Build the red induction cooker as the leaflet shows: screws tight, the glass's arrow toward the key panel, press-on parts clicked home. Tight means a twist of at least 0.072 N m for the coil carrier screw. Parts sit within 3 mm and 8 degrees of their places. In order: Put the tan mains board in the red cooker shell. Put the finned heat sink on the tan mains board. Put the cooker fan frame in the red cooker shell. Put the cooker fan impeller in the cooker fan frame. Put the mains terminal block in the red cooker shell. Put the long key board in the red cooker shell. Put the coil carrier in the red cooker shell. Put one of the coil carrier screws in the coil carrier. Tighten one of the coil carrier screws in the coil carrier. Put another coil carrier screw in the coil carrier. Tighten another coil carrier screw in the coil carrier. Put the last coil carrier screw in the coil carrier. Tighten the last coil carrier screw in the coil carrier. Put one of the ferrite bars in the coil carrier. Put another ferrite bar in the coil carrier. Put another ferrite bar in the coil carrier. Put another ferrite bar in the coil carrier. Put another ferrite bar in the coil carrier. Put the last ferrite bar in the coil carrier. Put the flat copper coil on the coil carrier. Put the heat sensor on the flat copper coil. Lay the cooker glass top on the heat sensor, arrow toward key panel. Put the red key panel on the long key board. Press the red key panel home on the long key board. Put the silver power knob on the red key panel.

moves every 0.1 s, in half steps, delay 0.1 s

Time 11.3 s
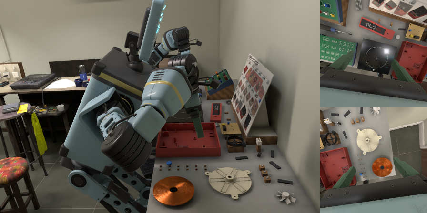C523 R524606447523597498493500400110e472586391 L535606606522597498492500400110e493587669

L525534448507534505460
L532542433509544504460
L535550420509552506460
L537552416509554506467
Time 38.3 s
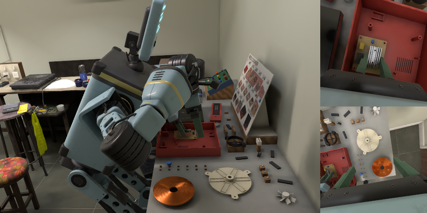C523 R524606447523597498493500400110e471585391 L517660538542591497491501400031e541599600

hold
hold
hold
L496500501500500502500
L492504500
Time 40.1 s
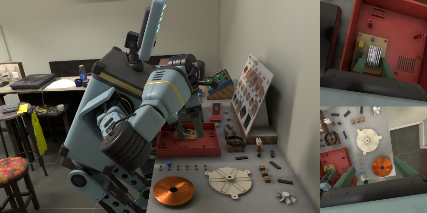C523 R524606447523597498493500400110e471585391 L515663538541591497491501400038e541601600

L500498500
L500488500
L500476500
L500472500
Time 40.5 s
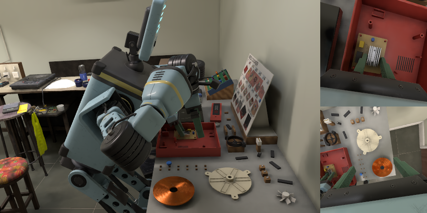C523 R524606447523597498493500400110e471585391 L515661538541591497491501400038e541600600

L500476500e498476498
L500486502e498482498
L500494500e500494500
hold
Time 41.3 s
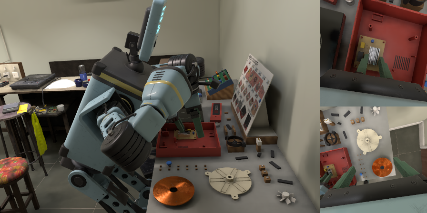C523 R524606447523597498493500400110e471586391 L515657538541591498491502400015e541596599

hold
L502500500498500502500
L502502500500500510500
L502506500501500518500
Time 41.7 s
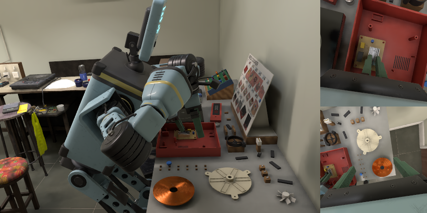C523 R524606447523597498493500400110e471586391 L516657538538592498491501400012e541597601

L504508499502500532500
L506508501502500544500
L506508501502500544500
L504508499501500536500
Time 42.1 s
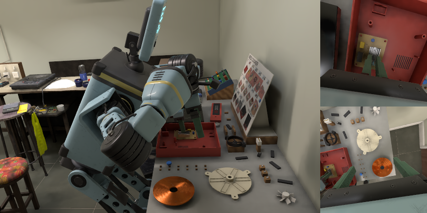C523 R524606447523597498493500400110e471586391 L517659538511599500490501400012e540602610

L502510500500500522500
L500514500500500512500
L500514500
L500512500
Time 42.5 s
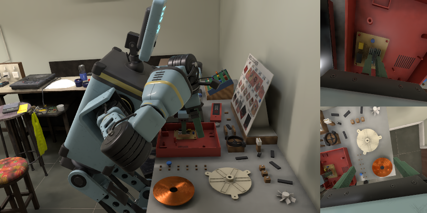C523 R524606447523597498493500400110e471586391 L517661538499600500490500400012e539605612

L500512500
hold
hold
R511510512498492502478 L500494502
R524520528496480503500 L501474506
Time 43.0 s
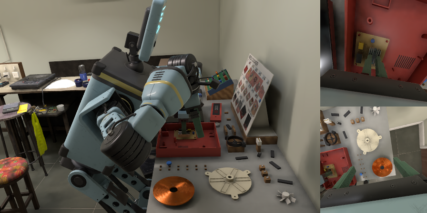C523 R524606447523597498494500400109e473586391 L517661538500600500490500400012e539605612

R537532546493466505500 L509450525
R548544560491456508500 L517438548e485456558
R554552569491450508500 L524442571
R559552572491448508500 L527452586
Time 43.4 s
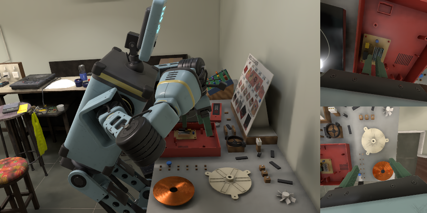C523 R533614458518598499521495402088e487584398 L519650545500600500490500400012e536597623

R559554574491446508500 L529460596
R559554574493446507500 L531464598
R559554574495446507500 L531466600
R561554574495446507500e572512566 L531466600
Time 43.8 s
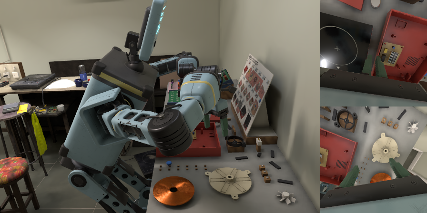C523 R546626474512599499558492419088e505587410 L526642566500600500490500400012e524595646

R559554574495446507500 L531466598
R559554574497446507500 L531466600e428492571
R561554574497446507500 L531466600e427492563
R561552572497446507500 L531466598
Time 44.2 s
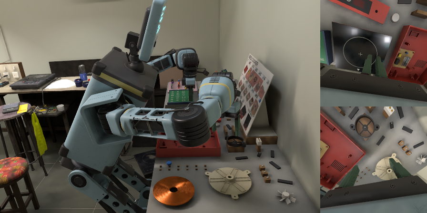C523 R558637490506600500586495449088e519591426 L533634587500600500490500400012e508594662

R556550569499448506500 L531468600
R553546563501452506500 L531468600
R542534547501464504500 L528468594
R526522532500476502500 L526470585
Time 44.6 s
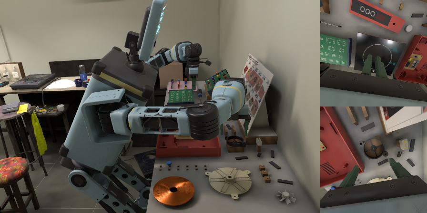C523 R570648505501600500599500483088e527597442 L539627608499600499490499400012e495595670

R513512516500488500500 L521476565
L514484542
L508492521
hold
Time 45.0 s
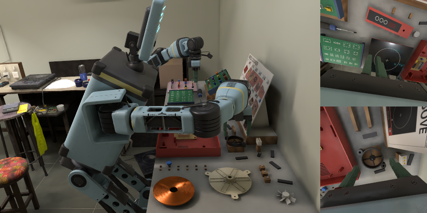C523 R572650508500600500600500491088e528598444 L543622621499600500490499400012e492596671

hold
hold
hold
R498510502
R497522507
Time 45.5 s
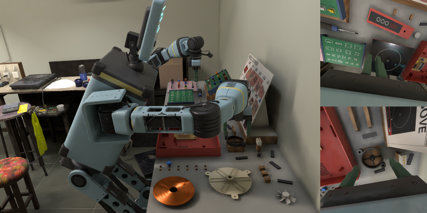C523 R572651508500600500600500491088e528598444 L543622621499600500490500400012e492596671

R495532507
R495534507
R497530505e500508500
R500522502
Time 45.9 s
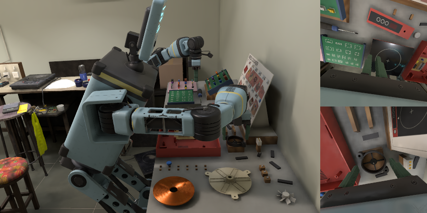C523 R572658509500600500600500491088e529601445 L543622621499600500490500400012e492596671

R500512500
hold
hold
R500500500500500500460
R500500500500500500460
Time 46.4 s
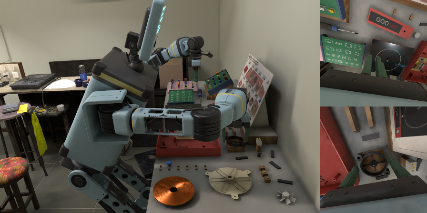C523 R572659509500600500600500491088e529602445 L543622621499600500490500400012e492596671

R500500500500500500460
R500500500500500500490
R500500500500500500490
R500500500500500500490
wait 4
R500484500
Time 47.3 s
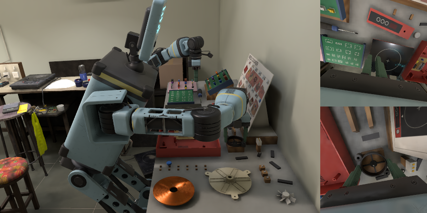C523 R572659509500600500600500491073e529602445 L543622621499600500490500400012e492596671

R496468499
R473458499
R447460500
R423472503
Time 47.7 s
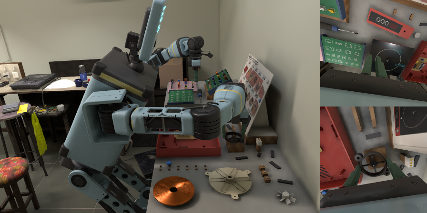C523 R566652509501600500600499491073e528598442 L543622621499600500490500400012e492596671

R411484503500500502500e485484466
R403494502
R403498502
R400502501
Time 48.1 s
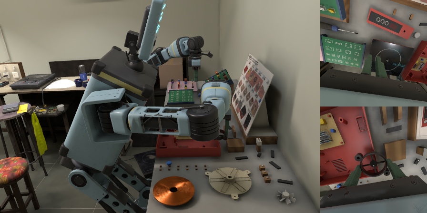C523 R546649510501600500600499491073e525596435 L543622621499600500490500400012e492595671

R400500501
R403500502e496496489
R405502504e497492496 Le496498499
R413504503e500496500
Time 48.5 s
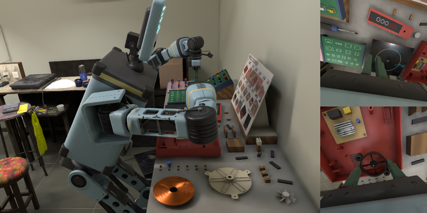C523 R525650510500600500600500491073e523596433 L543623621499600500490500400012e492596671

R425504502e501494506
R445514500
R470514502
R488512500
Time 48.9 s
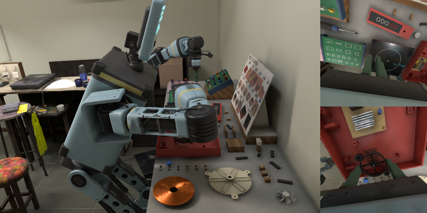C523 R513652510500600500600500491073e524596434 L543622621499600500490500400012e491595671

hold
hold
hold
R500506502
R500512502
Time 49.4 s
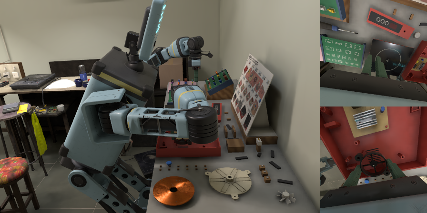C523 R513653510500600500600500491073e524597434 L543622621499600500490500400012e491595671

R500514502
R503514504
R503514504
R500516502
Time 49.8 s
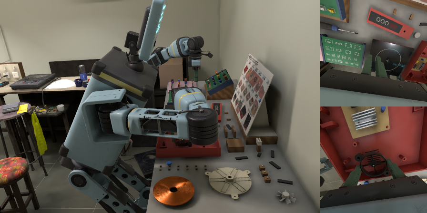C523 R513656511500600500600500491073e524599434 L543622621499600500490500400012e491595672

R500522500
R500526500
R500526500
R500526500
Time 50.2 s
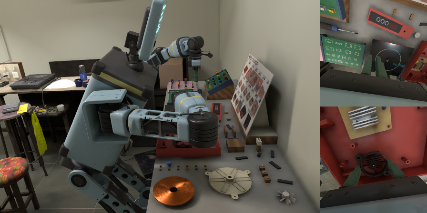C523 R513661511500600500600500491073e525602435 L543622621499600500490500400012e491595671

R500526500
R500520500
R500512500
hold
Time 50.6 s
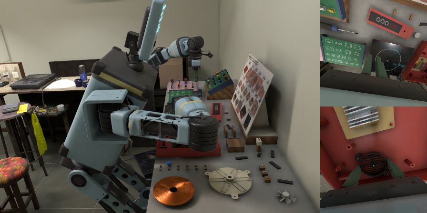C523 R513665511500600500600500491073e525604435 L543622621499600500490500400012e491595671

hold
R500502500
R500502500500500500514
R500500500500500500508
hold
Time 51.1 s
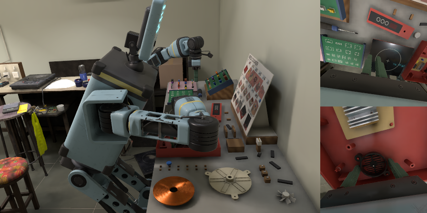C523 R513665511500600500600500491084e525605435 L543622621499600500490500400012e491595672

hold
R500500500
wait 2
R500484500
R502466498
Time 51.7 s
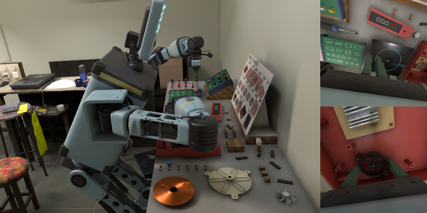C523 R513664511500600500600500491081e525604435 L543622621499600500490500400012e491595672

R515448485500508500500
R531442470500518500460
R549456450500528500460
R563474437500534500462e461484436
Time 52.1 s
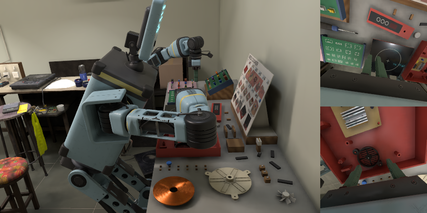C523 R519653504500600500598500479058e521598427 L543622621499600500490500400012e491595672

R570488428500538500500e458492439
R571496425500540500500e459500447
R573500425498540500500e462502452
R573500425498540500500e466500460
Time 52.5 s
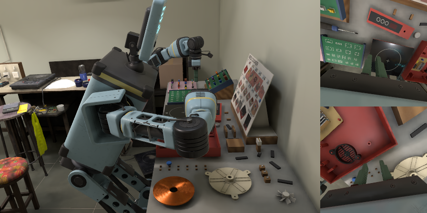C523 R535651489500600500587500451034e512597415 L543622621499600500490500400012e491595671

R571500427500540500500e472500471
R571500427500540498500
R573500425500542498500
R573502425498542498500
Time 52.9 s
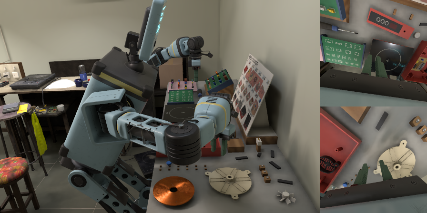C523 R550651472500600500569500427034e506598409 L543622621499600500490500400012e491595671

R573502425498540500500
R573500425500540500500
R573500425500540498500e500496500
R573500425498540498500
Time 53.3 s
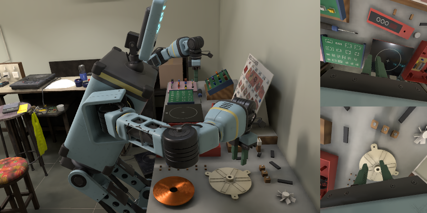C523 R566651456499600501544501410034e505598408 L543622621499600500490500400012e491595671

R573500427498540498500
R573498427500540498500 L500500500
R571500427500540498500
R568504432498538498500
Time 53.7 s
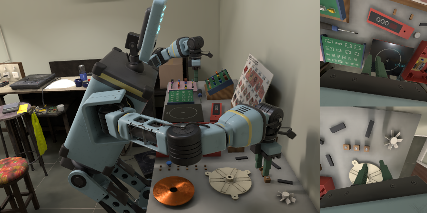C523 R582651440500600501515501401034e510599413 L543622621499600500490500400012e492596671

R562510439498534498500
R556514444498530498500e535502542
R539520462500520498500
R521524484500510498500
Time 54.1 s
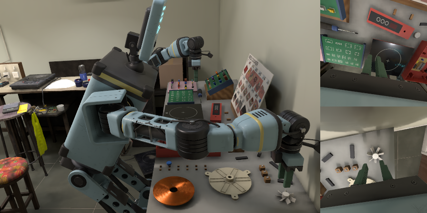C523 R593654428500600501493501400034e516600420 L543622621499600500490500400012e491595671

R507518497
R502504500
R500500500
hold
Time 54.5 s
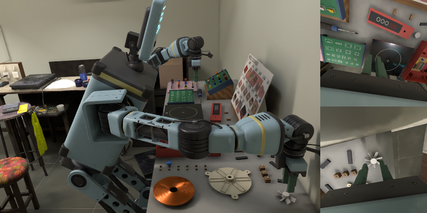C523 R594657428500600500492500400034e517601421 L543622621499600500490500400012e491595672

hold
R498510500
R498520502
R496528503
R496532501498502500500
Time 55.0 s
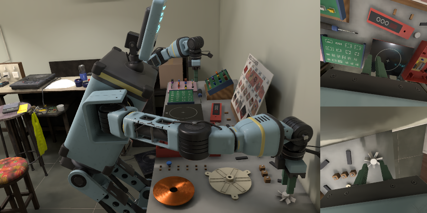C523 R594659428500600500492500400034e516603421 L543622621499600500490500400012e491595672

R498530498
R500522500500500500500
hold
hold
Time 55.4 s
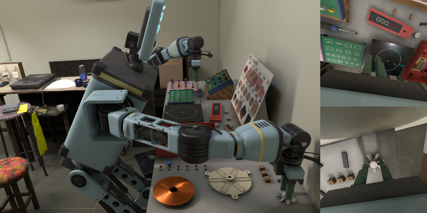C523 R593665428500600500491500400034e516605421 L543622621499600500490500400012e491595672

hold
R500500500500500500466
hold
hold
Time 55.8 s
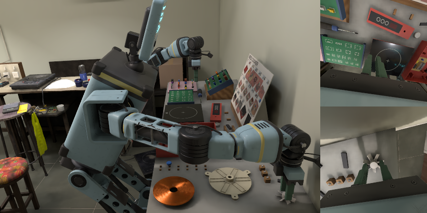C523 R593665428500600500491500400021e516605421 L543622621499600500490500400012e491595672

hold
hold
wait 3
R500484500
R498464502
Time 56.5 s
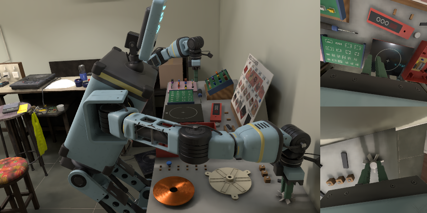C523 R593664428500600500491500400020e516605421 L543622621499600500490500400012e491595672

R490442512
R478434525e484462481
R459442542
R442458558
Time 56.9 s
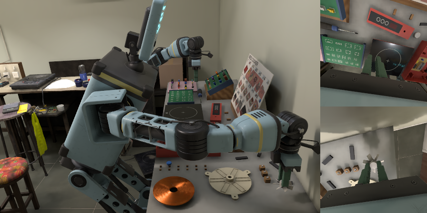C523 R588651433501600499491499400020e513598416 L543622621499600500490500400012e491595672

R432478570
R429490575
R427498577
R427500577e482494483
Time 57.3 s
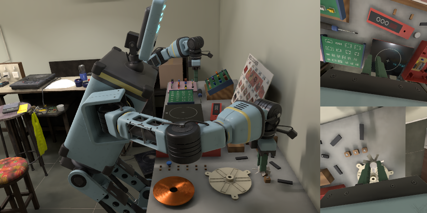C523 R574648448501600499491499400020e507597410 L543622621499600500490500400012e491595672

R425502578
R425500578
R427498577502502502500
R427502577
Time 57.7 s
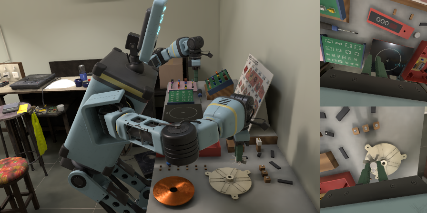C523 R558648465501600499491499400020e505596408 L543622621500600500490500400012e492596671

R427502577
R427500577e518488521
R427500577
R427500577
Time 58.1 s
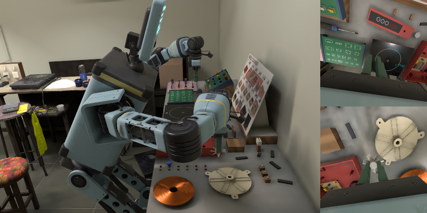C523 R542648481501600499490499400020e509594412 L543622621500600500490500400012e491595672

R427502577500500502500
R429498577
R429500575
R430502571e538486558
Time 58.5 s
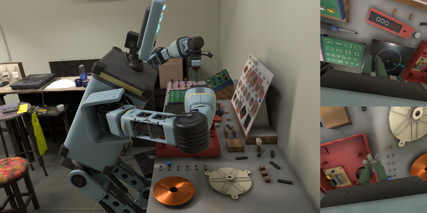C523 R527648498500600499490499400020e517594422 L543623621499600500490500400012e491595672

R435504565
R444506558
R459514542
R478518525
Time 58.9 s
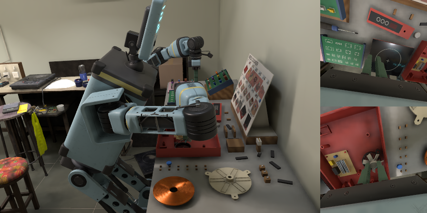C523 R515650510500600499490499400020e523592434 L543623621499600500490500400012e491595672

R492514510
hold
hold
hold
R498508498
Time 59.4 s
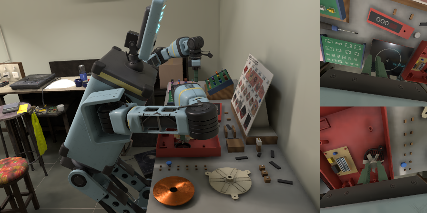C523 R514652511500600500490500400020e524594435 L543622621499600500490500400012e491595672

R498516498
R498520498500500498500
R498518500
R500522500
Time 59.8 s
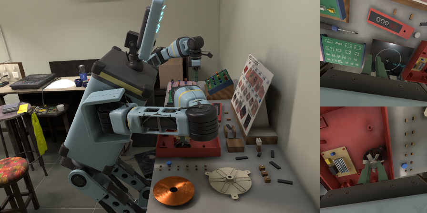C523 R513655511500600499490499400020e525596435 L543622621499600500490500400012e491595672

R500526500
R500528500
R500524500
R500522500
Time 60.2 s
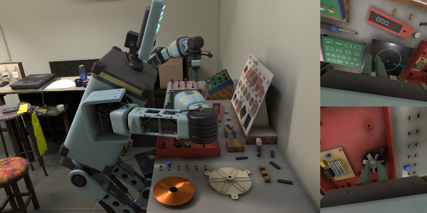C523 R513660511501600499490499400020e525600435 L543622621499600500490500400012e491595672

R500520500
R500512500
hold
hold
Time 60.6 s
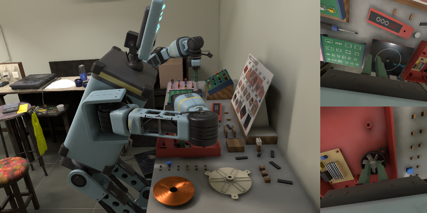C523 R513662511501600499490499400020e525600435 L543622621499600500490500400012e491595672

R500506500
R500502500500500500514
R500500500500500500508
hold
hold
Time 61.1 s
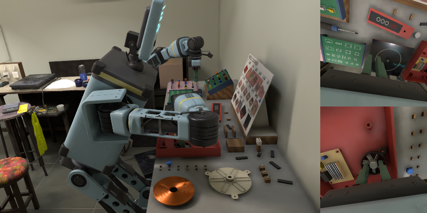C523 R513662511501600499490499400028e525600435 L543622621499600500490500400012e491595672

hold
hold
R500484500
R504468497
R517454484502500500500
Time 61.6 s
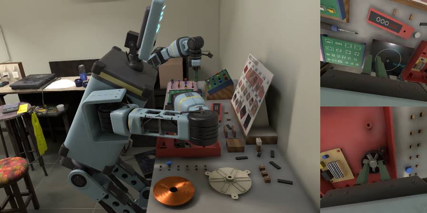C523 R513659511501600499490499400028e525598435 L543622621499600500490500400012e491595672

R534450467
R551460449504500501500e463478436
R564474439506498501500e454486431
R569484434e455500433 Le502500498
